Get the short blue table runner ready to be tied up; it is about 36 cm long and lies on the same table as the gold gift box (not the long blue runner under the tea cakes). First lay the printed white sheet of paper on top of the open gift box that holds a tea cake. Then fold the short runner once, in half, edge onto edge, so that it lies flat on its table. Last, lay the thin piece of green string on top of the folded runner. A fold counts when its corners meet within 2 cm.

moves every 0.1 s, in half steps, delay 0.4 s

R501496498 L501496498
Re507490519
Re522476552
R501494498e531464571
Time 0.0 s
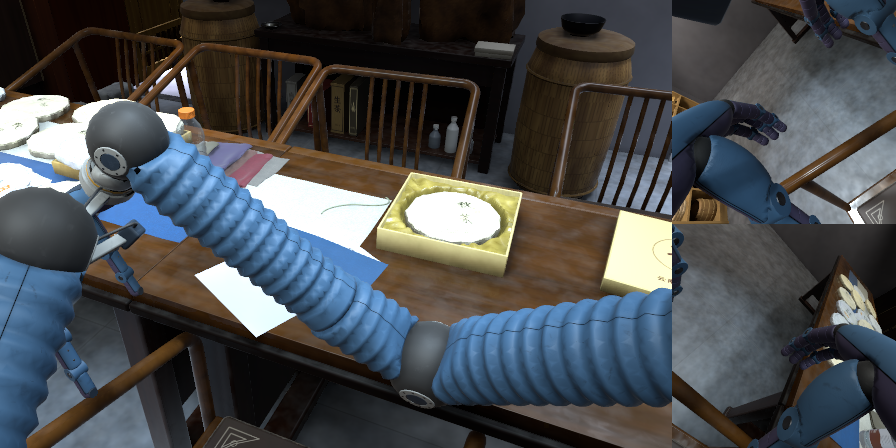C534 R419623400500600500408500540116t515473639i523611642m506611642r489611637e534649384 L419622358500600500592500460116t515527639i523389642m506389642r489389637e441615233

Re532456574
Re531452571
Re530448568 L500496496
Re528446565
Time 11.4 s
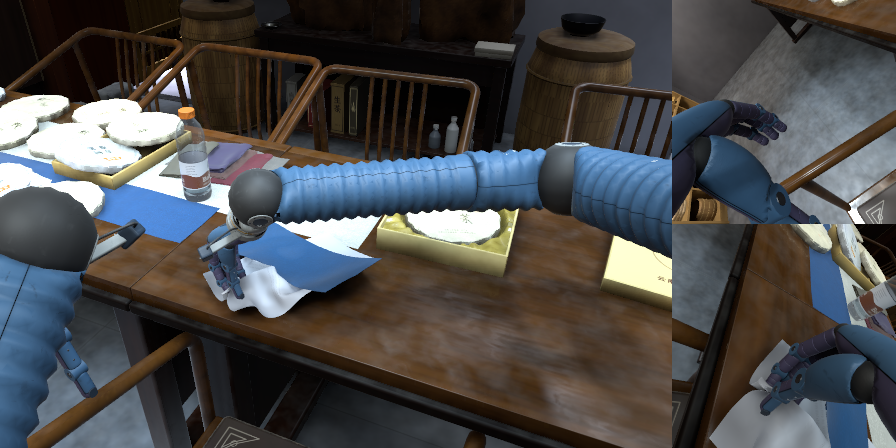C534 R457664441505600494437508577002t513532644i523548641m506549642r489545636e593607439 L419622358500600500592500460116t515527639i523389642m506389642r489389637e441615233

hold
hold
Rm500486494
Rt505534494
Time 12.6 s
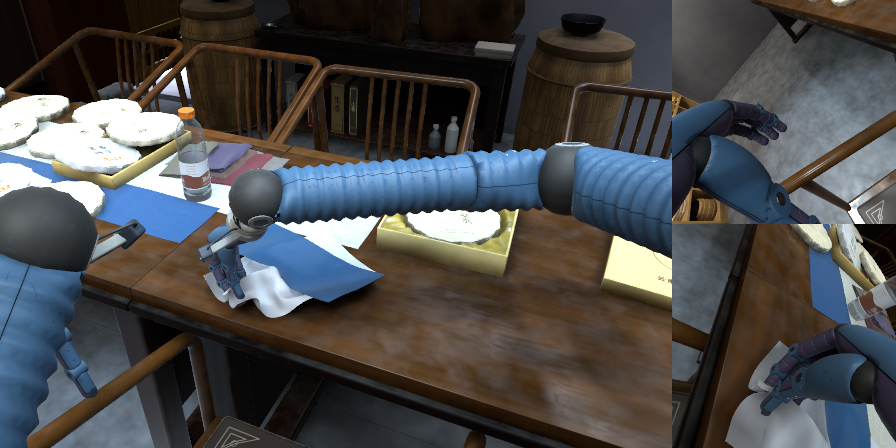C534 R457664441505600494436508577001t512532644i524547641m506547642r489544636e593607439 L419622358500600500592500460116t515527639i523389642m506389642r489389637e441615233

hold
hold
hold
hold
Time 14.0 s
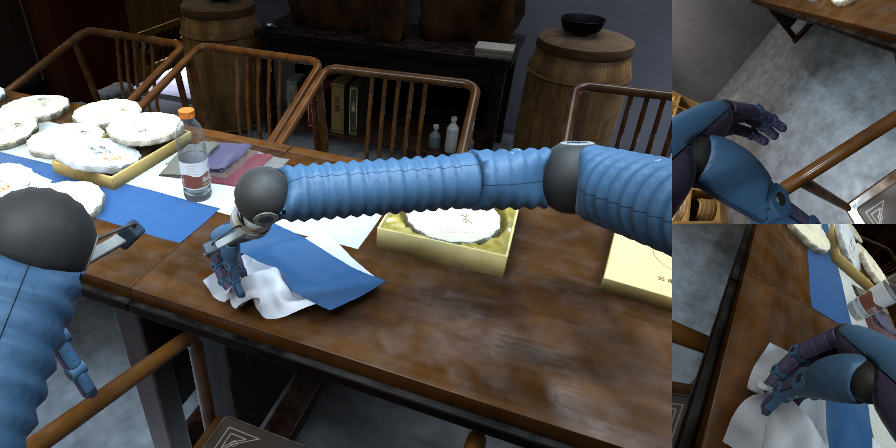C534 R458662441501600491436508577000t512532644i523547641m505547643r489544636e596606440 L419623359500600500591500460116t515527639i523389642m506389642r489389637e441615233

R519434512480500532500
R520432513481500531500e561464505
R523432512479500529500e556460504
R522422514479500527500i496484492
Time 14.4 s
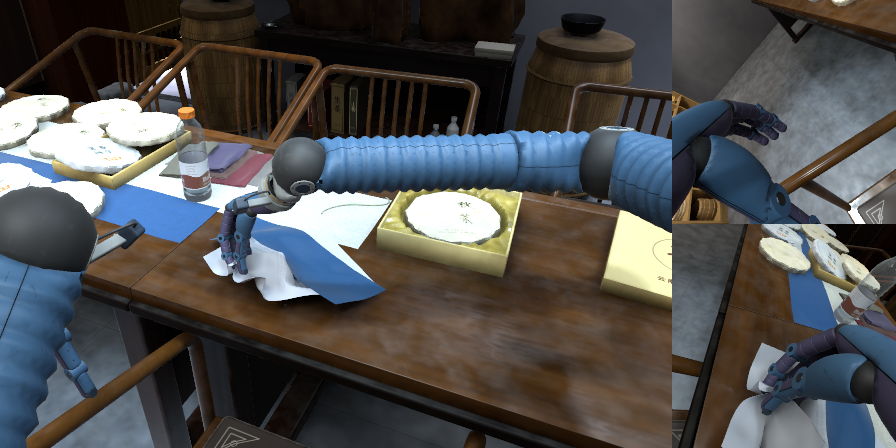C534 R460650443478595479436503577000t512532644i525546641m505547643r489545636e609601442 L419622358500600500592500460116t515527639i523389642m506389642r489389637e441615233

R523418517479500527500
R523418517479500527500
R520430513482500522500
R515444510487500518500t505536493i493486493
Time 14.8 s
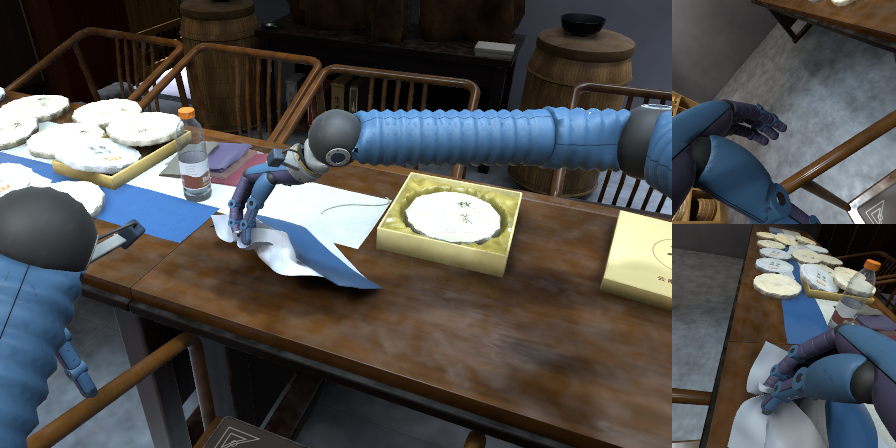C534 R463635446459584465436500577000t512533644i523546642m508547644r489545636e623593443 L419622359500600500592500460116t515527639i523389642m506389642r489389637e441615233

R508466505491500511500
hold
Ri496484492
hold
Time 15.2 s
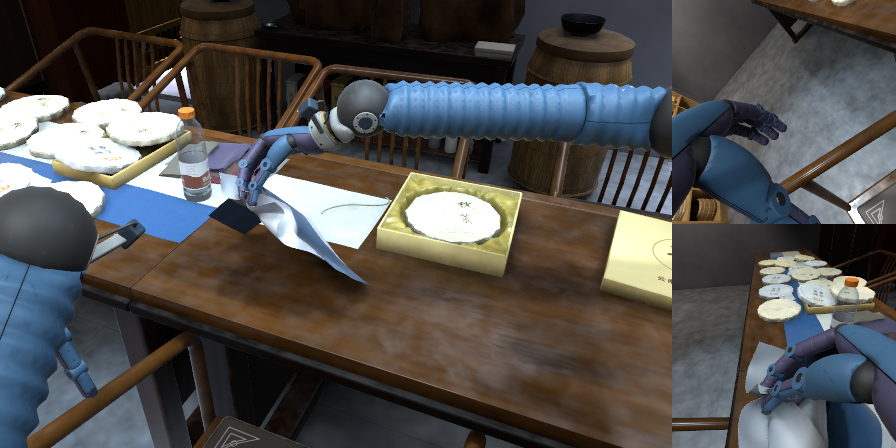C534 R467619448445570454436500577000t512533644i526544641m508548644r489545636e633585443 L419622358500600500592500460116t515527639i523389642m506389642r489389637e441615233

hold
Ri492487493
R501494494
R503492492t505536493
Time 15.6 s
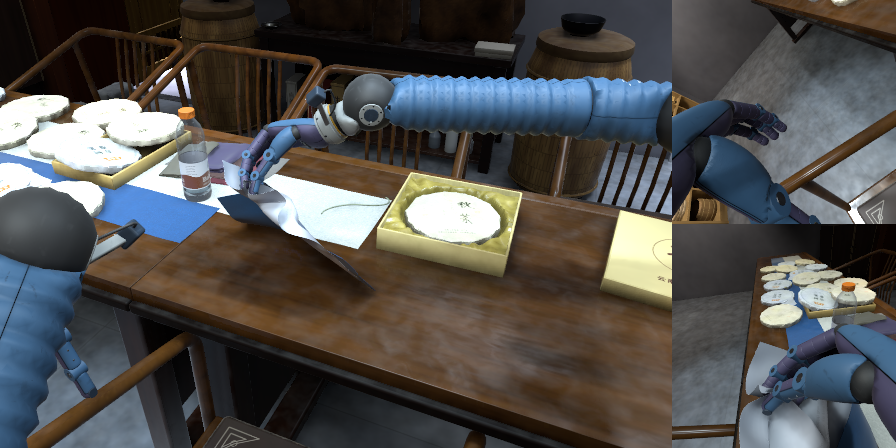C534 R467616449443567452436500577000t512533644i525544641m508548644r489545636e636583443 L419622358500600500592500460116t515527639i523389642m506389642r489389637e441615233

Ri495484491
hold
Ri497483491
hold
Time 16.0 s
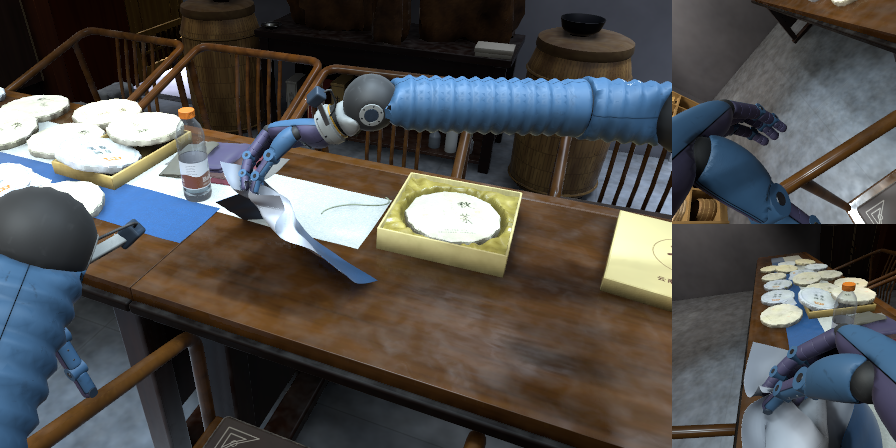C534 R467616449443567452436500577000t511534643i522545642m508548645r489545636e636583443 L419622358500600500592500460116t515527639i523389642m506389642r489389637e441615233

hold
hold
R500496496
hold
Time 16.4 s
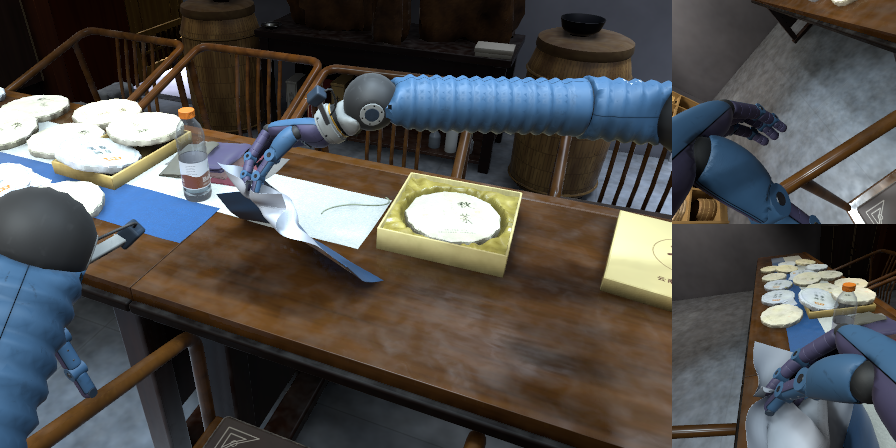C534 R467616449443567452436500577000t509534643i521544642m508548645r489545636e636583443 L419622358500600500592500460116t515527639i523389642m506389642r489389637e441615233

Ri495487493
R501496498
hold
Ri499485492
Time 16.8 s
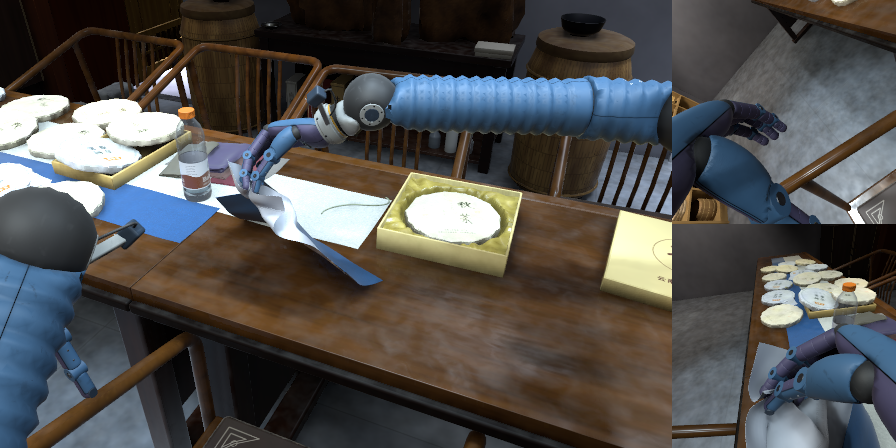C534 R467616448443567452436500577000t509534643i523541641m508548645r489545636e636583443 L419622358500600500592500460116t515527639i523389642m506389642r489389637e441615233

hold
Rm497483491
hold
hold
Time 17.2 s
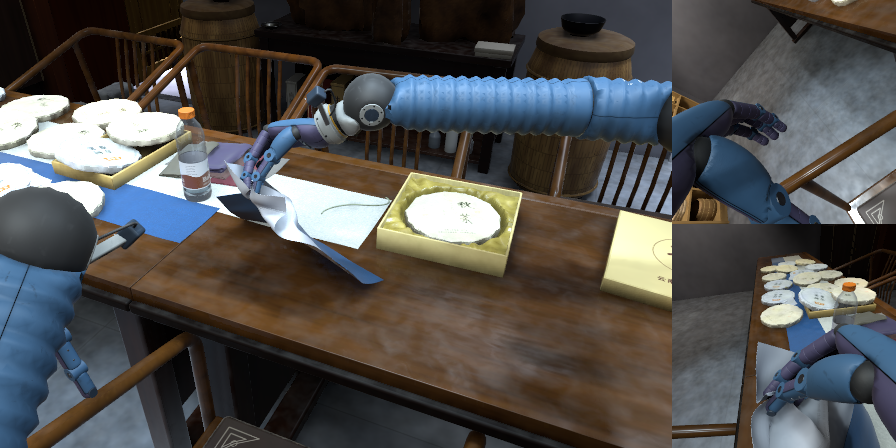C534 R467616449443567452436500577000t507534643i518543641m508548645r489545636e636583443 L419622358500600500592500460116t515527639i523389642m506389642r489389637e441615233

Ri497488493
hold
hold
Rt510535494
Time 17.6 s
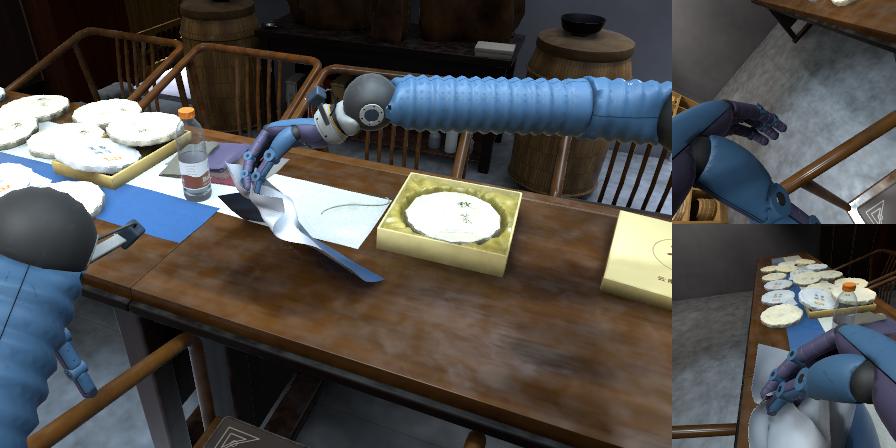C534 R467616449443567452436500577000t506535643i522540641m505549645r489545636e636583443 L419622358500600500592500460116t515527639i523389642m506389642r489389637e441615233

hold
Ri495493496
hold
Ri496492495
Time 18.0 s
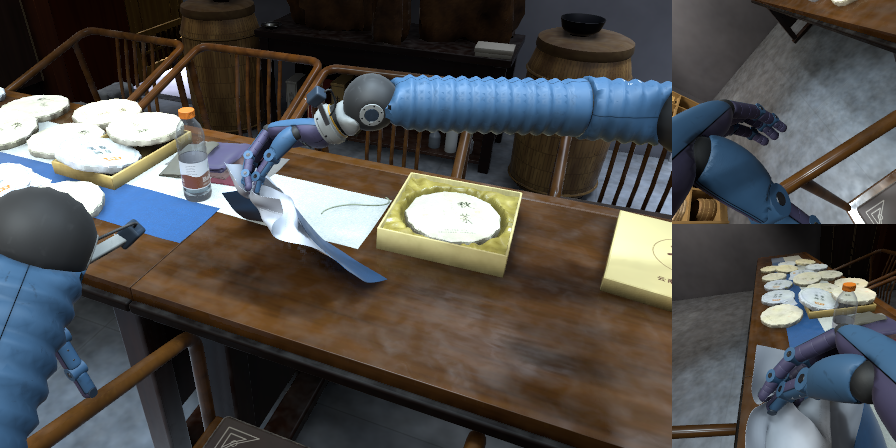C534 R467616449443567452436500577000t507536643i523537639m505549646r489545636e636583443 L419622358500600500592500460116t515527639i523389642m506389642r489389637e441615233

Rt511534493i498489493
hold
Ri498490494
Ri499489494
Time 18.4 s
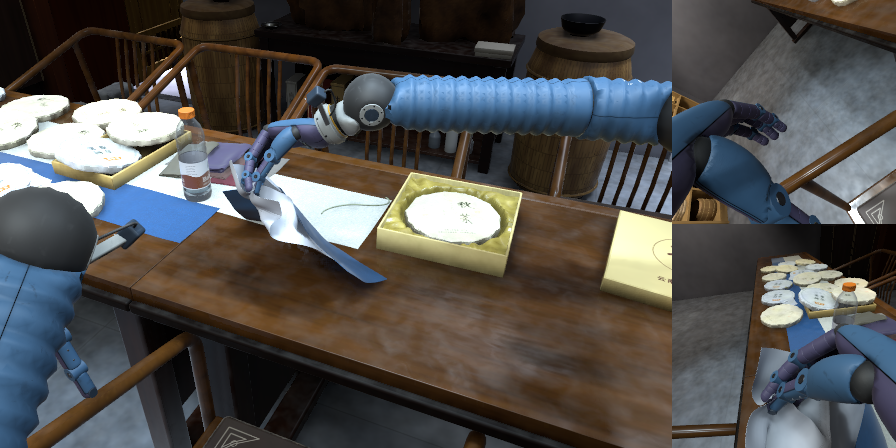C534 R467616449443567452436500577000t506537643i520538640m504550646r489545636e636583443 L419622358500600500592500460116t515527639i523389642m506389642r489389637e441615233

hold
hold
Ri498491494
Ri497492495
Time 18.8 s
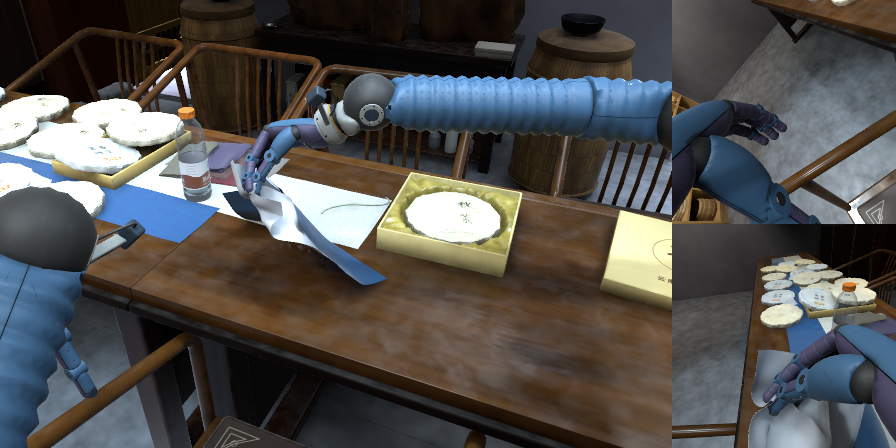C534 R467616449443567452436500577000t504536642i517539640m504550646r489545636e636583443 L419622358500600500592500460116t515527639i523389642m506389642r489389637e441615233

hold
R500490496
R499470494
R497448493501500498500
R494438491504500498500
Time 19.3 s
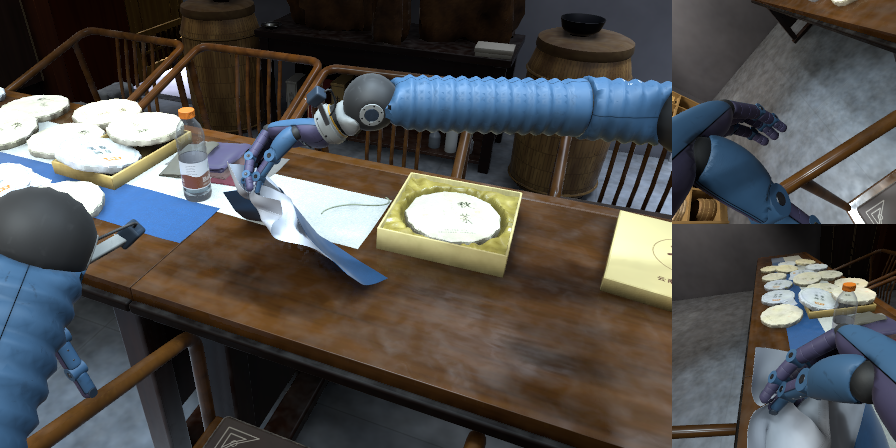C534 R467616449443567452436500577000t505537643i521536639m505550646r489545636e636583443 L419622358500600500592500460116t515527639i523389642m506389642r489389637e441615233

R492436490504502498500
R490438486502502497500
R485438483503500495500
R478442479507500493500
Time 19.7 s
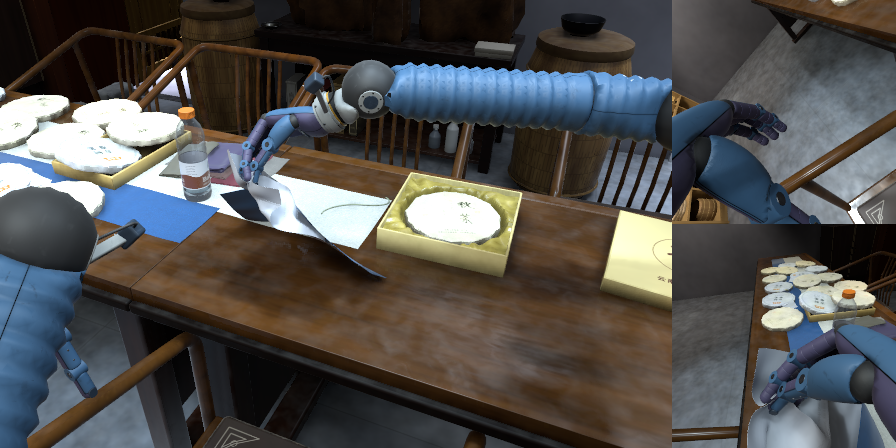C534 R467609448444568453436500577000t505537642i521536639m505550646r489545636e635582443 L419622358500600500592500460116t515527639i523389642m506389642r489389637e441615233

R472446473509500489500e444512507
R470450469510500487500
R466452467512500489500
R466456467511500490500
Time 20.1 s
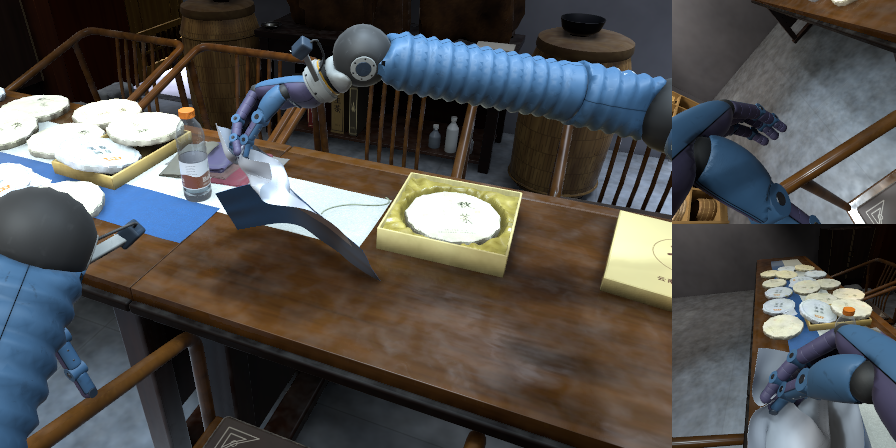C534 R464597446445571455437500577000t505537642i521536639m505550646r489545636e630583444 L419622358500600500592500460116t515527639i523389642m506389642r489389637e441615233

R470460472508500491500
R485476483
R497490493504500498500
hold
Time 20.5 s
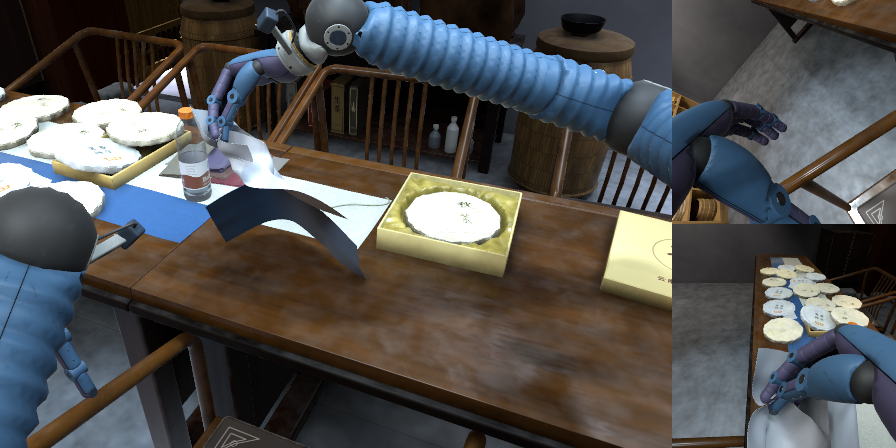C534 R457588440452578461437500577000t505537642i521536639m505550646r489545636e618585445 L419622358500600500592500460116t515527639i523389642m506389642r489389637e441615233

hold
hold
hold
R500496496
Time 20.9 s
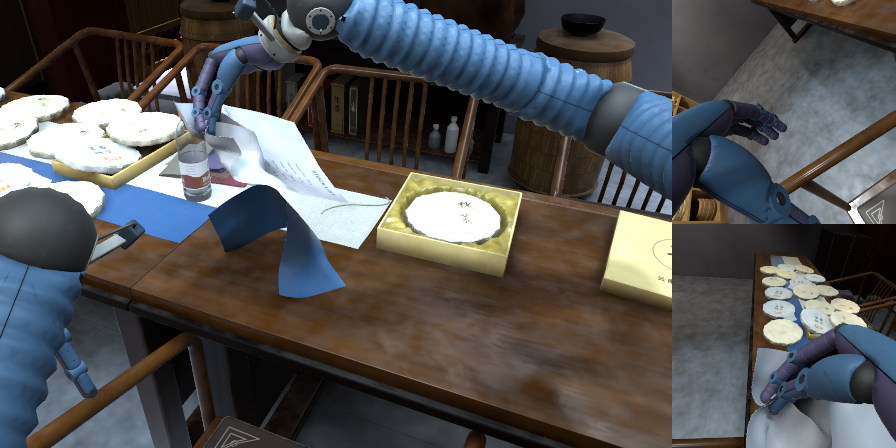C534 R454584438454581463437500577000t505537643i521536639m505550646r489545636e610586445 L419622358500600500592500460116t515527639i523389642m506389642r489389637e441615233

hold
hold
hold
hold
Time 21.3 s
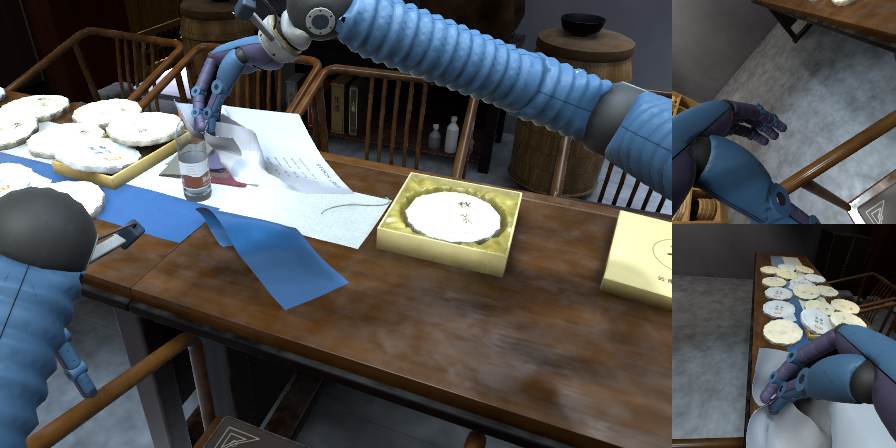C534 R454585438454581463437500577000t505537643i521536639m505550646r489545636e609586445 L419622358500600500592500460116t515527639i523389642m506389642r489389637e441615233

hold
hold
hold
hold
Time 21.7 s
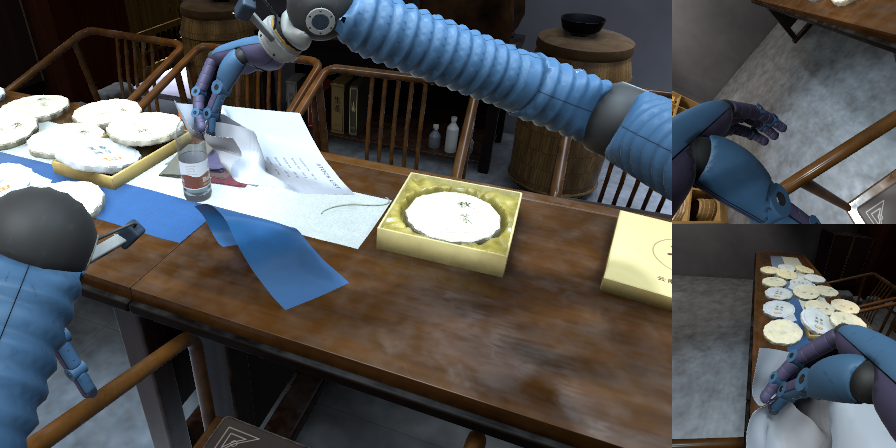C534 R454585438454581463437500577000t505537643i521536639m505550646r489545636e609586445 L419622358500600500592500460116t515527639i523389642m506389642r489389637e441615233

hold
hold
hold
hold
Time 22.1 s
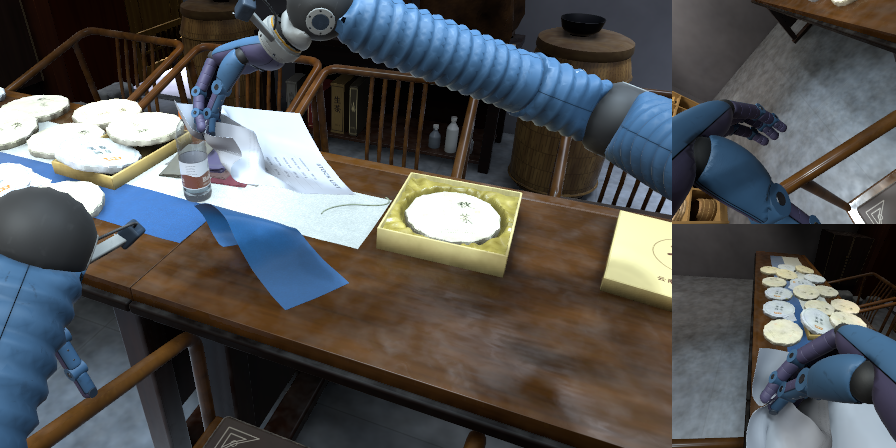C534 R454585438454581463437500577000t505537643i521536639m505550646r489545636e609586445 L419622358500600500592500460116t515527639i523389642m506389642r489389637e441615233

hold
R525502506504496498500
R550510515509492494500
R573516522514490490500
R585520527517488487500
R591522528517486487500
R591524528517486487500
R591524528518486486500
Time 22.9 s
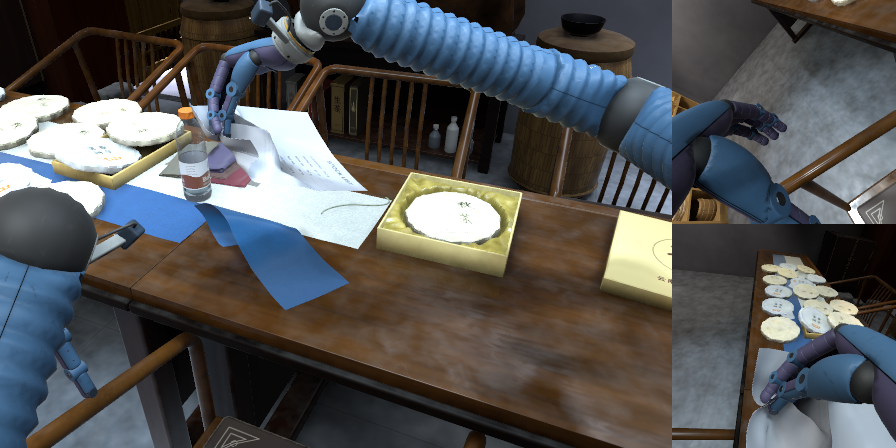C534 R461587440458584465434498575000t505537643i521536639m505550646r489545636e615584445 L419622358500600500592500460116t515527639i523389642m506389642r489389637e441615233

R591524528518486486500
R591528528517486487500
R589532527517486487500
R587540526518486486500
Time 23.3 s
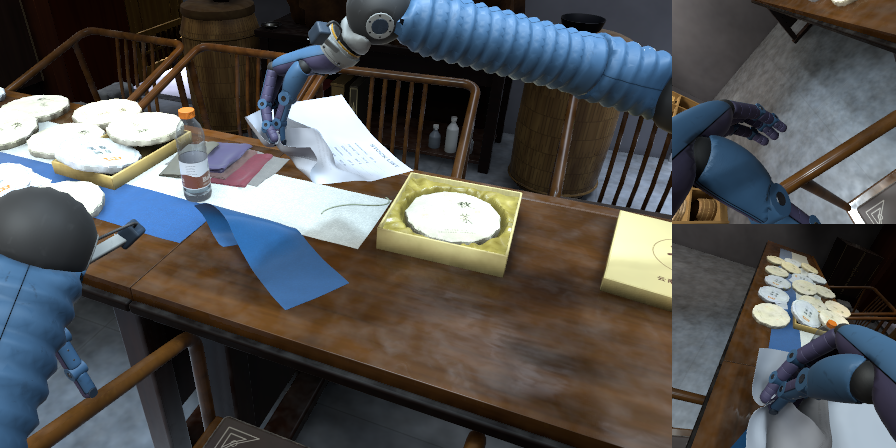C534 R481593447469591474427495568000t505537642i521536639m505550646r489545636e633576444 L419622358500600500592500460116t515527639i523389642m506389642r489389637e441615233

R583544526518486486500
R580550524518486486500
R580554524517486487500
R580556524517486487500
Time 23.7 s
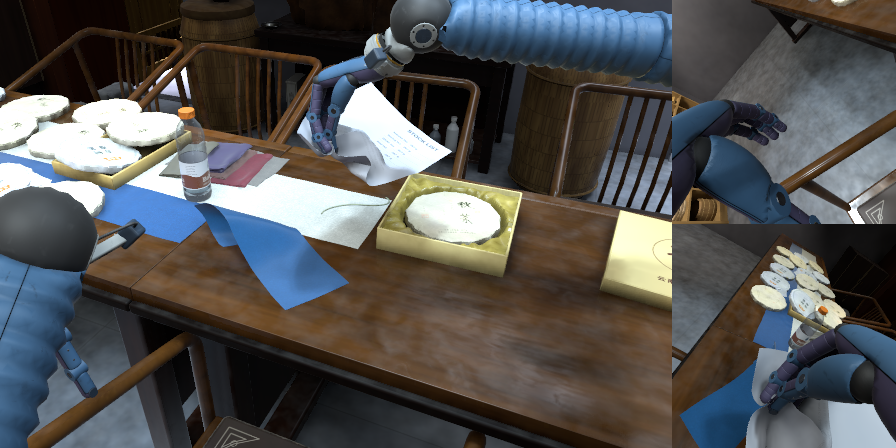C534 R501601455481597484419494559000t505537642i521536639m505551646r489545636e651563440 L419622358500600500592500460116t515527639i523389642m506389642r489389637e441615233

R578556523518486486500e538464477
R578556523518486486500
R578558523517488487500
R576556522517488487500
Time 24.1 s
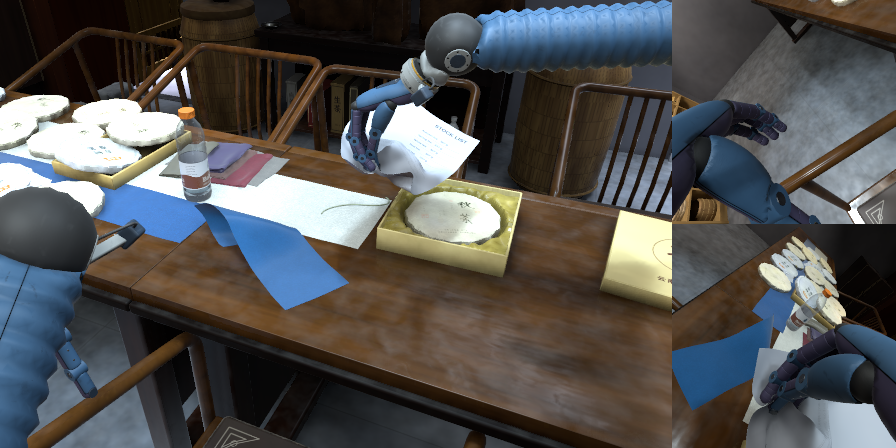C534 R519613461492600496413495549000t505537642i521537639m505551646r489545636e664551434 L419622358500600500592500460116t515527639i523389642m506389642r489389637e441615233

R573554519517486487500
R560542517514488490500
R545532511511492493500
R526516504
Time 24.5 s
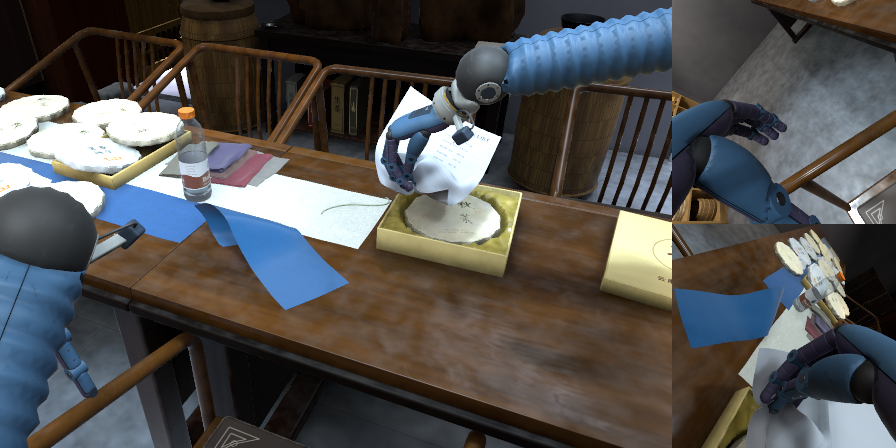C534 R536626467501600509408498540000t505537642i521537639m505551646r489545636e672541428 L419622358500600500592500460116t515527639i523389642m506389642r489389637e441615233

hold
hold
R499494497501500498500
hold
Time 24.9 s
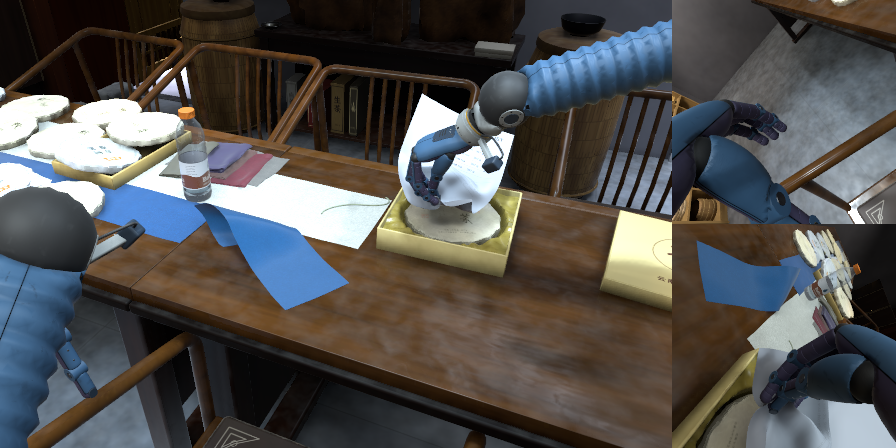C534 R548636471507598519405500533000t505537642i521537639m505551646r489545636e675535424 L419622358500600500592500460116t515527639i523389642m506389642r489389637e441615233

hold
hold
hold
R501496498
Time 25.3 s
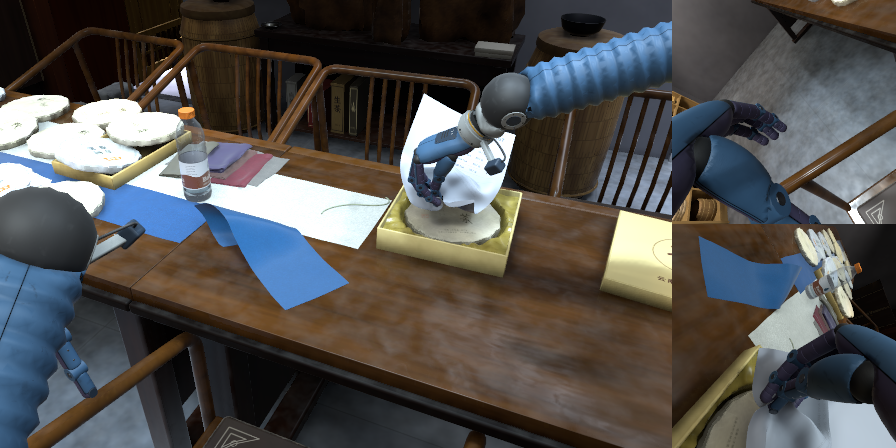C534 R548636472507598519405501533000t505537642i521537639m505551646r489545636e676535424 L419622358500600500592500460116t515527639i523389642m506389642r489389637e441615233

R500496500
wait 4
R504512498487504501500
R509532501476506501500
R511544502470508503500
R511544502468508501500
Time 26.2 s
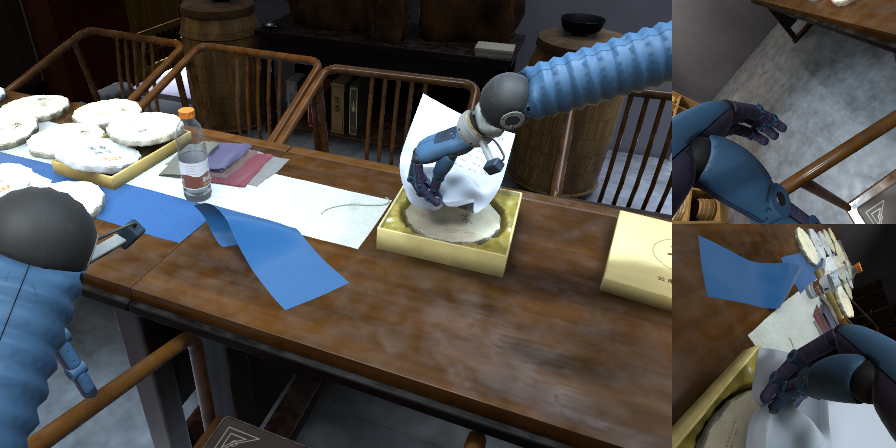C534 R548636472507598519405501533000t505537642i521537639m505551646r489545636e675535424 L419622358500600500592500460116t515527639i523389642m506389642r489389637e441615233

R509536501473508502500
R507526500478506501500
R506512499487504501500
R502502497
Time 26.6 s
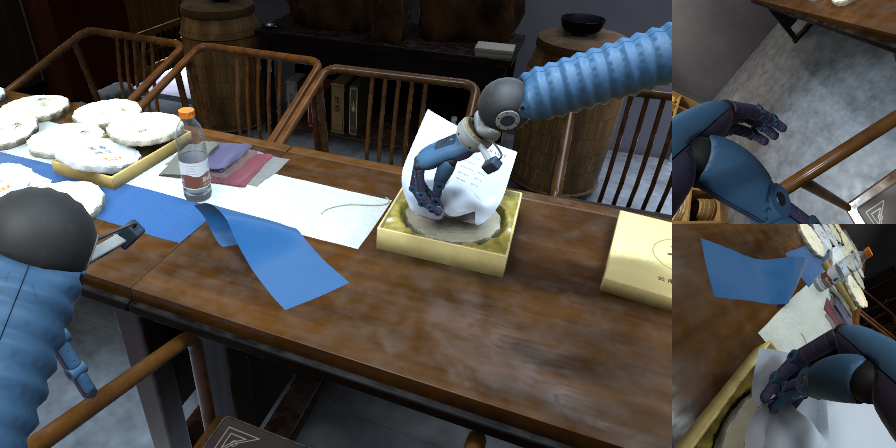C534 R549642472507600504407505536000t505537642i521537639m505551646r489545636e674536426 L419622358500600500592500460116t515527639i523389642m506389642r489389637e441615233

hold
hold
hold
hold
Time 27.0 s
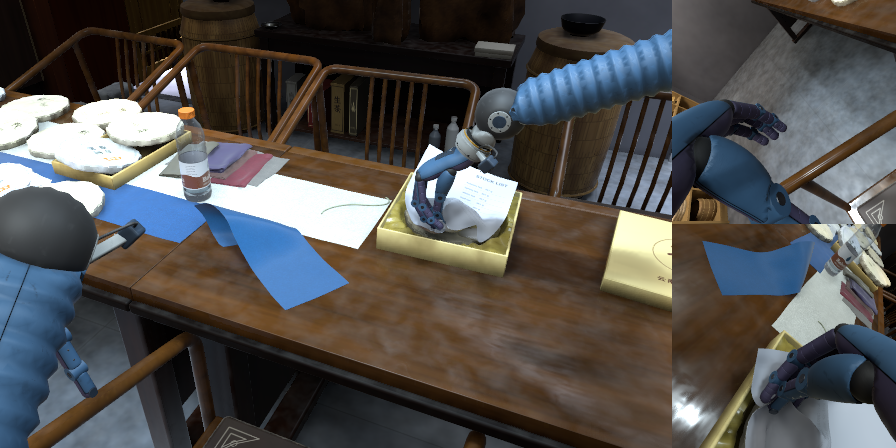C534 R551649471506599488408510539000t505537642i521537639m505551646r489545636e672540428 L419622358500600500592500460116t515527639i523389642m506389642r489389637e441615233

Rt511527496i499496496m501485491r500501500
Rt510506501i501510501m501499495r500511501
Rt509485502i502519502m501510496r500517501
Rt508477502i503526503m499510496
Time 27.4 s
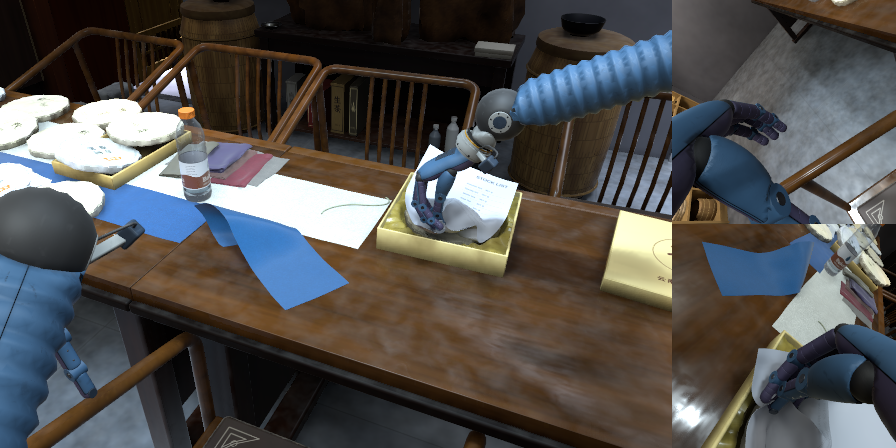C534 R551649471506599488408510539000t505537642i521537639m505551646r489545636e672540428 L419622358500600500592500460116t515527639i523389642m506389642r489389637e441615233

Rt509471501i500527502m499513497r500513501
Rt503485500m500508500
Rt500496499i499505500
Rt499502500i500498500
